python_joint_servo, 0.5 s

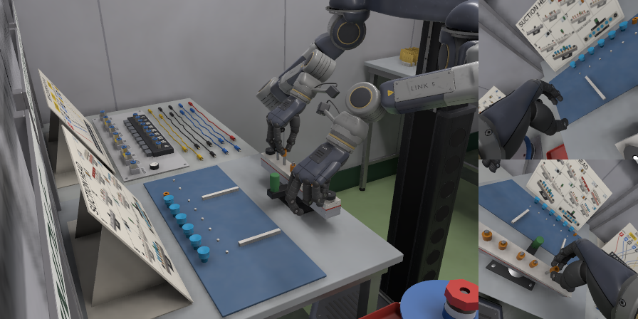R joints 31 46 -83 127 15 -109 67, 383 -66 123, 0 -1 -100, 100 0 0, 7, tips 15 35 124, 24 56 126, 6 57 126, -10 43 56, -22 42 51. L joints 57 99 -107 112 55 -53 71, 493 213 132, 0 -1 -100, -100 1 0, 38, tips 14 -20 125, 24 -73 126, 6 -73 125, -10 -40 66, -21 -39 59. Torso joints 621. Base. Camera 946 848 625, -38 -81 -45, -90 44 -3
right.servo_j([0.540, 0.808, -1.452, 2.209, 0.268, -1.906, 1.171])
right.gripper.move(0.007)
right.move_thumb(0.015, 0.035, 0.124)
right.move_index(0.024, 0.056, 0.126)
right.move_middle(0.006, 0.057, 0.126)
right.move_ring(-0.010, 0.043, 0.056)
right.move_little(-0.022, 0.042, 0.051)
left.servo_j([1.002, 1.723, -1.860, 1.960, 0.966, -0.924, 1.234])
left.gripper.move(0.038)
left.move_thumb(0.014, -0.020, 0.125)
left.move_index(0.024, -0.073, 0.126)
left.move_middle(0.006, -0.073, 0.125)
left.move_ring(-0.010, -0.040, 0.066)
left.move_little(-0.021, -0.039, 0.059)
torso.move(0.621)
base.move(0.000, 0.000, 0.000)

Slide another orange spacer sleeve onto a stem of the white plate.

right.servo_j([0.556, 0.794, -1.479, 2.202, 0.248, -1.886, 1.170])
right.gripper.move(0.000)
right.move_thumb(0.016, 0.045, 0.121)
right.move_index(0.023, 0.052, 0.124)
right.move_middle(0.006, 0.052, 0.123)
left.servo_j([1.002, 1.722, -1.860, 1.959, 0.966, -0.923, 1.233])
left.move_thumb(0.015, -0.020, 0.125)
left.move_middle(0.006, -0.074, 0.125)
